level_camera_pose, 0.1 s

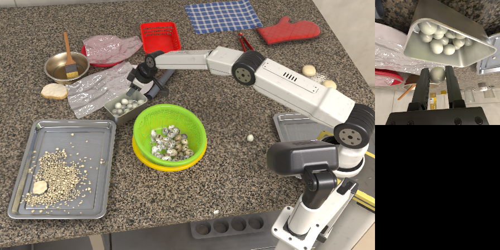R -154 1032 1045, -49 86 11, -22 1 -98, 22. Camera 1134, 4 76 65, 100 -5 0
R462758511451586511478501402022

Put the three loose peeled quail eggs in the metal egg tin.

R462759511451586511478500402021
